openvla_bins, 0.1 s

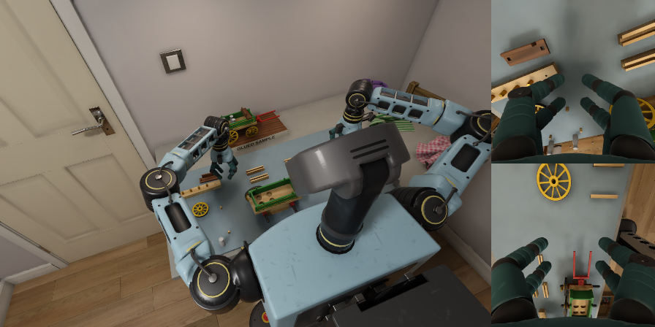R 353 -55 884, 8 67 74, 35 67 -65, 64, tips 19 -40 131, 19 41 131, -19 40 131, -19 -40 131. L -81 39 979, 8 74 66, 99 -1 -10, 21, tips 19 19 131, 19 -19 131, -19 -18 131, -19 18 131. Base. Camera 1629, -8 -67 -74

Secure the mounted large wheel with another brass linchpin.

128 128 128 128 128 128 147 128 128 128 128 128 128 128 128 128 128 128 128 115 131 132 127 132 131 49 128 128 128 128 128 128 128 128 128 128 128 128 128 128 128
